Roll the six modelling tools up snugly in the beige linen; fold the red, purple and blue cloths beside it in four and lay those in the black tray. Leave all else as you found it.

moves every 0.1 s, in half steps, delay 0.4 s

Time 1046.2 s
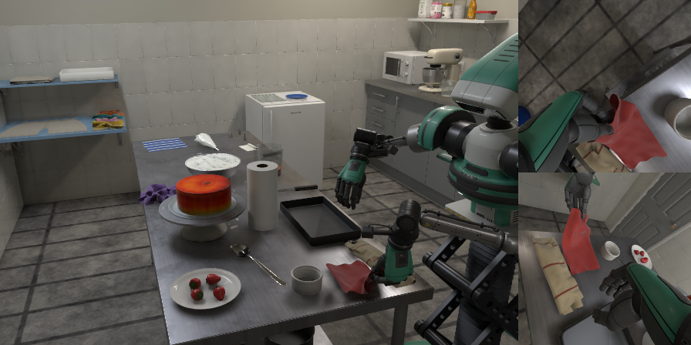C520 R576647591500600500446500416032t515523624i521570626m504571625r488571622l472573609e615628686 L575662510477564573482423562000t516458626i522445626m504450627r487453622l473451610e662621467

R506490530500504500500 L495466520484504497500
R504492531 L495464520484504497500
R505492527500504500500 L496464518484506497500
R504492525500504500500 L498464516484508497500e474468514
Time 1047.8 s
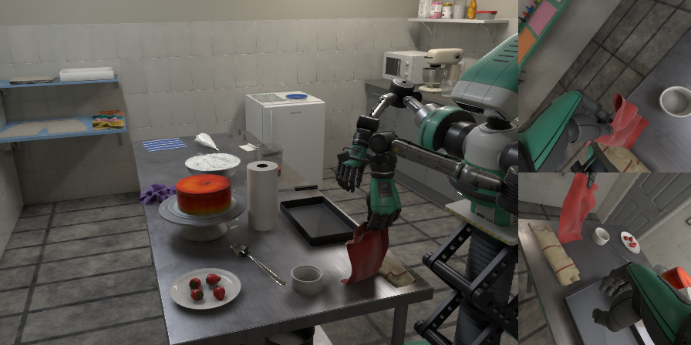C520 R580642612500600500437500423032t515523624i521570626m504571625r488571622l472573609e641577700 L573632522497592539495461592000t516457626i522445626m504450627r487453622l473451610e643591480

R501496509 L499484504494504500500e501478509
hold
hold
hold
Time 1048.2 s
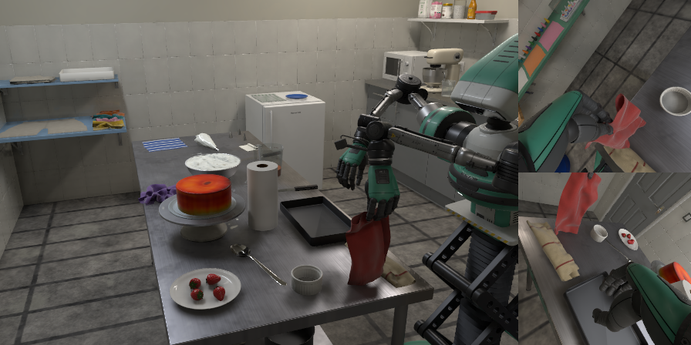C520 R581641615500600500435500424032t515523624i521570626m504571625r488571622l472573609e645574700 L572626524500595532500468595000t516457626i522445626m504450627r487453622l473451610e642583484

L500500500
hold
hold
hold
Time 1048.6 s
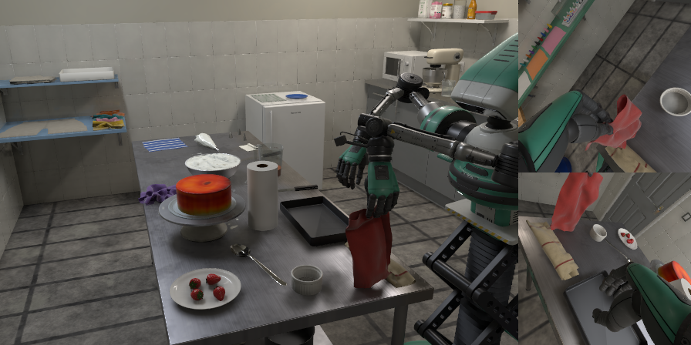C520 R581641616500600500435500424032t515523624i521570626m504571625r488571622l472573609e646574700 L572626524500595530501470595000t516457626i522445626m504450627r487453622l473451610e642582485

hold
hold
hold
hold
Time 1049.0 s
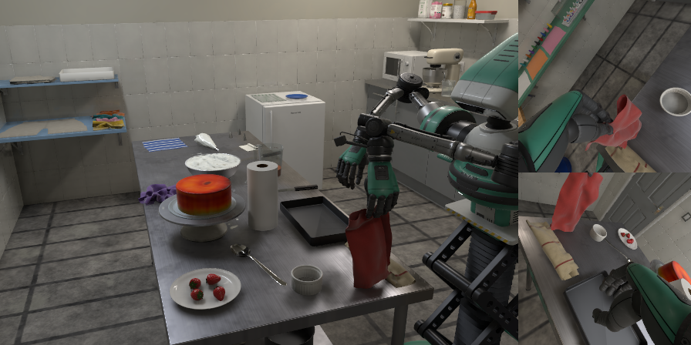C520 R581641616500600500435500424032t515523624i521570626m504571625r488571622l472573609e646574700 L572626524500595530501470595000t516457626i522445626m504450627r487453622l473451610e642582485

R500498500 L500496500
R503488499e500504506 L502486501e496510499
R503470499e499500510 L502468501e495514502
R502454501e498490512 L502454501499500502500e494508506
R501446503e498482512 L502446501e499488510
R502448501e497478509 L502450501e503470510
R500458500e495476507 L500458500e503462510
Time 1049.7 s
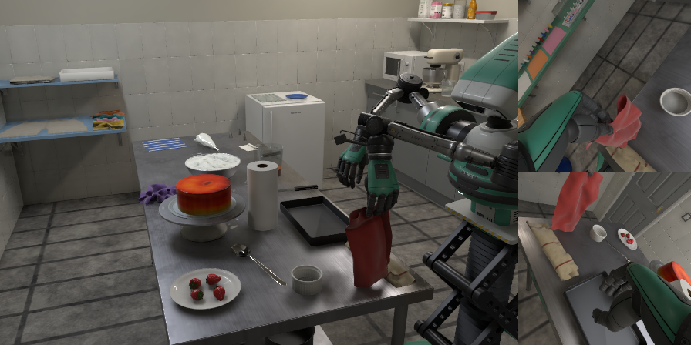C520 R581638616500600500435500424032t515523624i521570626m504571625r488571622l472573609e646574701 L572622524500595531501469595000t516457626i522445626m504450627r487453622l473451610e641584485

R498464499500500500500e494476504 L500464500e504464508
R498464499e496476505 L498464499e504466508
R501464498e496474505 L498464499e504464508
R500466500e494474504 L500466500e504464506
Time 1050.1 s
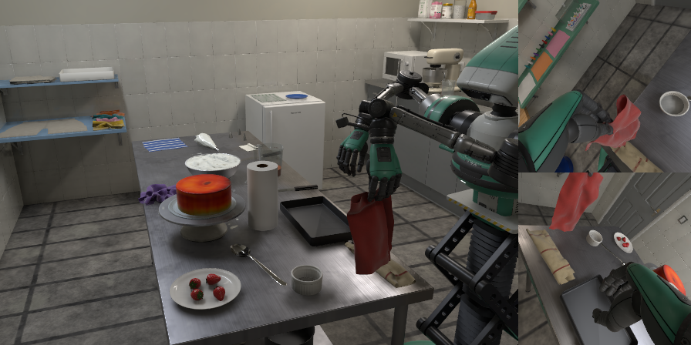C520 R581628616500600500435500424032t515523624i521570626m504571625r488571622l472573609e645570703 L573612524500595530501470595000t516457626i522445626m504450627r487453622l473451610e641579487

R500472500e492472504 L500476500e505466504
R500488500
L500500500501500498500
R500504500501500498500
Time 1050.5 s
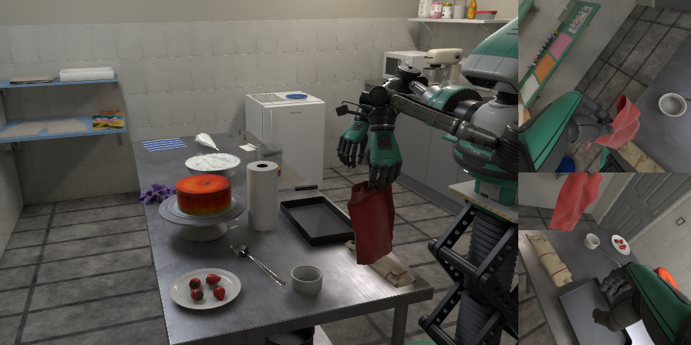C520 R581620616500600500435500424032t515523624i521570626m504571625r488571622l472573609e644565704 L572604524500595530501470595000t516457626i522445626m504450627r487453622l473451610e642571488

R498496499 L498496499
hold
hold
hold
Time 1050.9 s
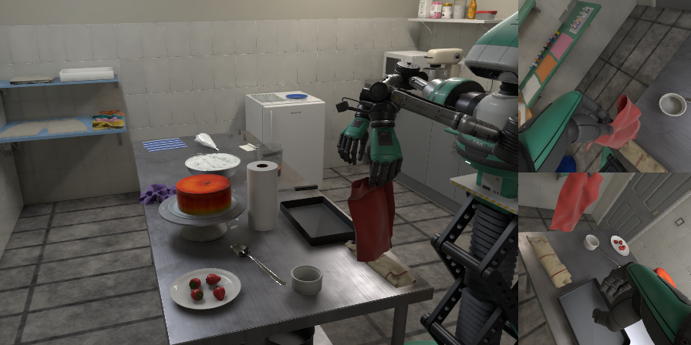C520 R581619616500600500435500424032t515523624i521570626m504571625r488571622l472573609e644563704 L572603524501595530501470595000t516457626i522445626m504450627r487453622l473451610e642569488

hold
hold
hold
hold
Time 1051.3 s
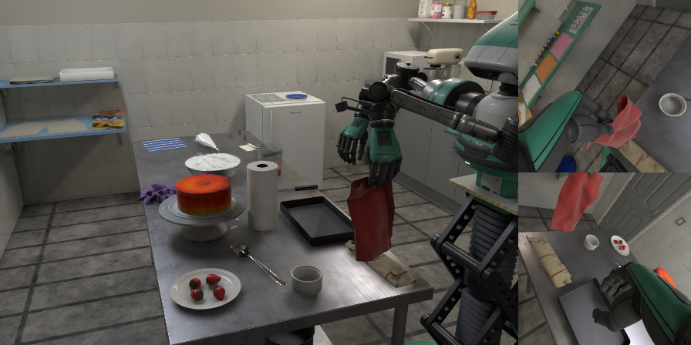C520 R581619616500600500435501424032t515523624i521570626m504571625r488571622l472573609e644563704 L572603524500595530501470595000t516457626i522445626m504450627r487453622l473451610e642569488

L500498500500502500500
R501498498 L503498499499506502500e505490493
R499500497 L503498499499508502500e509484493
R497500497499500502500 L503500499497510501500e512484491
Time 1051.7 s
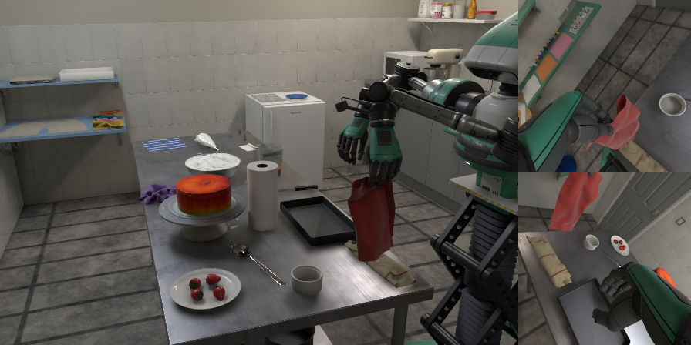C520 R581619616500600500435501424032t515523624i521570626m504571625r488571622l472573609e644563704 L572603524500595530501470595000t516457626i522445626m504450627r487453622l473451610e642569488

R497500497 L503498499497514501500
R499500497 L503500497497518501500e512486489
R497500497497500501500 L503498497497520503500e515478488
R496500494 L505500498497522503500e517476487
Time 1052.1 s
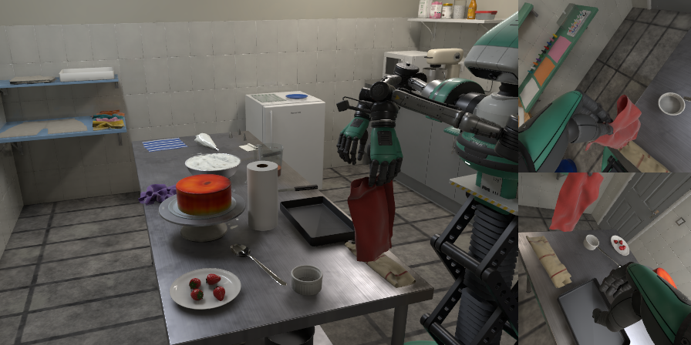C520 R580619615500600500435500424032t515523624i521570626m504571625r488571622l472573609e643563704 L573603524501595530506470595000t516457626i522445626m504450627r487453622l473451610e643566487

R496500494 L506500496497526503500e520474486
R496502494 L506502496497530503500
R494502494497500501500 L506498494497530503500
R494502494 L508500496497528503500
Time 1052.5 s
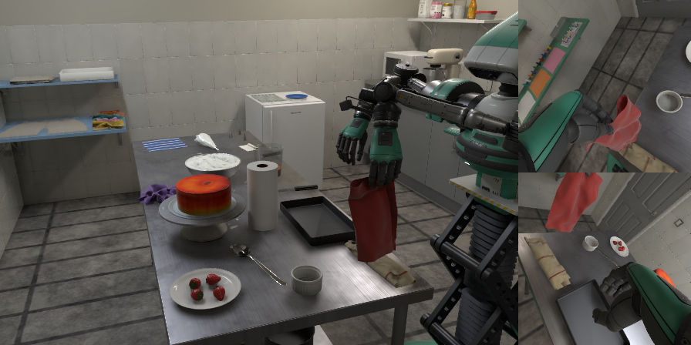C520 R580619615499600499435499424032t515523624i521570626m504571625r488571622l472573609e642564704 L573603523503596527520473594000t516457626i522445626m504450627r487453622l473451610e646562485

R494500494499500502500 L508500496495528502500
R494500494499500502500 L508500496494530504500
R494500494497500503500 L506500496496530505500
R494500494 L508500496497530503500
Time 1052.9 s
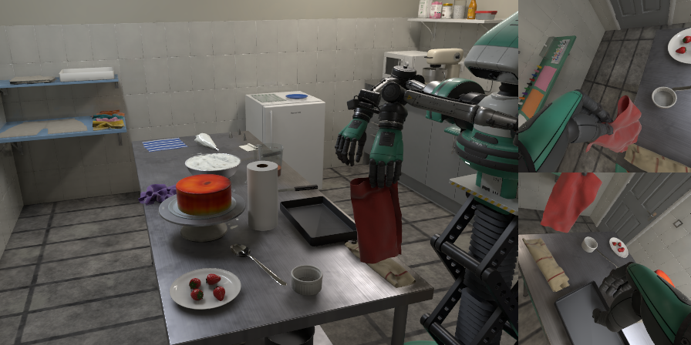C520 R578619613499600498435498424032t515523624i521570626m504571625r488571622l472573609e641566704 L575604522507597524540476588000t516457626i522445626m504450627r487453622l473451610e650561482

R496502494 L508500494497530503500
R496502494499500502500 L508500496497530503500
R496502494 L508502496495528502500e521498484
R493500495497500501500 L508502496494528504500
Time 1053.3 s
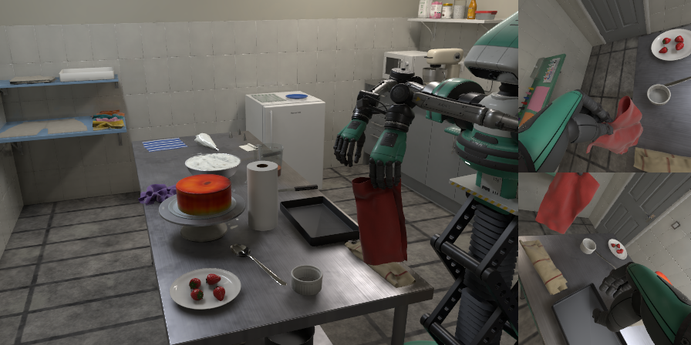C520 R577620612497600497435495424032t515523624i521570626m504571625r488571622l472573609e639568703 L576604521509598518561480576000t516457626i522445626m504450627r487453622l473451610e653562478

R493502495 L508500496496530505500
R494502494 L508500496497530503500e517518483
R496502492499500502500 L508500496497530503500
R494500492 L506502496497528503500
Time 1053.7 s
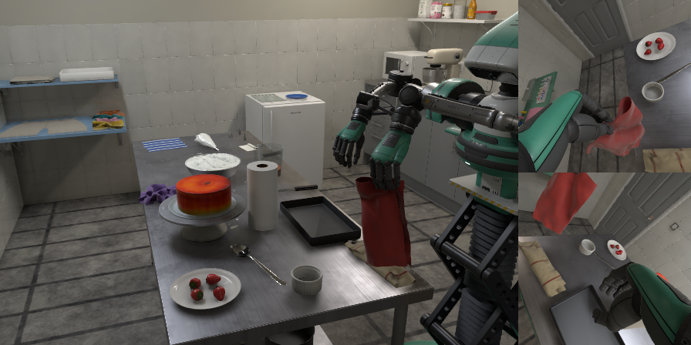C520 R576620611496600496435494424032t515523624i521570626m504571625r488571622l472573609e638571703 L578605520510599513575484564000t516457626i522445626m504450627r487453622l473451610e657562474

R496500492497500501500 L506500496497528503500
R496500494497500501500 L508502496497530503500
R495500496499500504500 L510502497497530503500
R495500496 L510502497499530504500
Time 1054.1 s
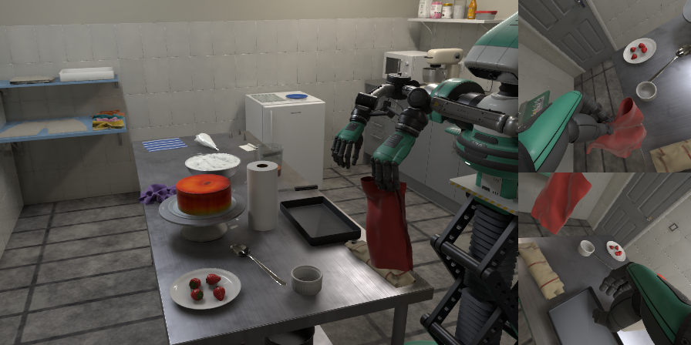C520 R574621609496600495435493424032t515523624i521570626m504571625r488571622l472573609e636573703 L579605519510599508587488547000t516457626i522445626m504450627r487453622l473451610e661565471

R498502495 L508500496499530504500
R498502495497500501500 L506500494499530504500
R497502497497498501500 L508502494501530504500
R496502499 L508504494501528503500e526506486
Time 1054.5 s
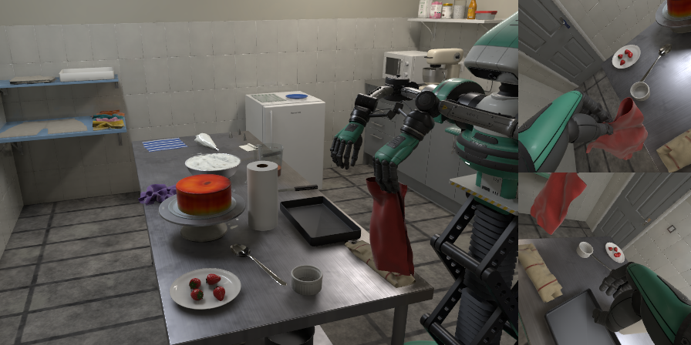C520 R573621608494600494435491424032t515523624i521570626m504571625r488571622l472573609e635575702 L581605518509600504596490527000t516457626i522445626m504450627r487453622l473451610e665567468

R497502497499498502500 L508502494501528503500e523504489
R497502497 L508500494501530503500e520506490
R497504497497498501500 L508504494501530503500e521514488
R496500499 L506500494502530505500e520510490
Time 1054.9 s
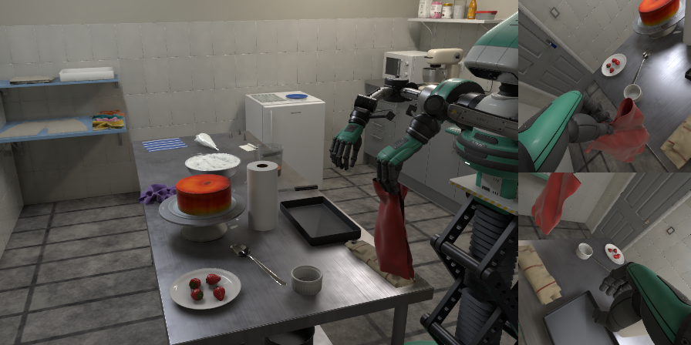C520 R573621607493599492436490424032t515523624i521570626m504571625r488571622l472573609e635576702 L582606517507600502600493504000t516457626i522445626m504450627r487453622l473451610e670569465

R496502499 L508502494503530503500
R497500497499498502500 L510502495501530503500
R499500496497498501500 L508502494501530503500
R499500496497498501500 L508502496501530503500
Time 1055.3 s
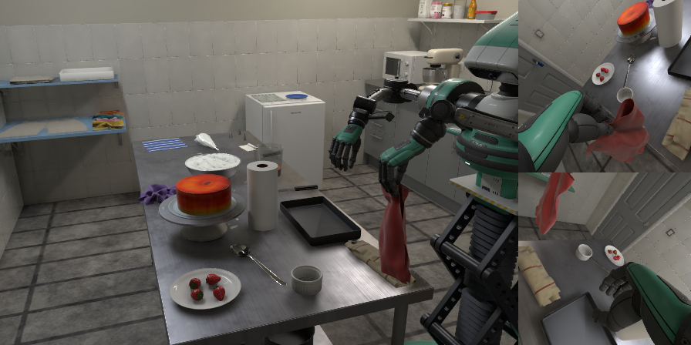C520 R572622607493599491437488423032t515523624i521570626m504571625r488571622l472573609e634576702 L584606516505600501599496484000t516457626i522445626m504450627r487453622l473451610e675571463

R499502497 L508502496501530503500
R496502499499498502500 L508502494503530503500
R496500499 L506502494503530503500
R497500497497498501500 L506502494501528503500
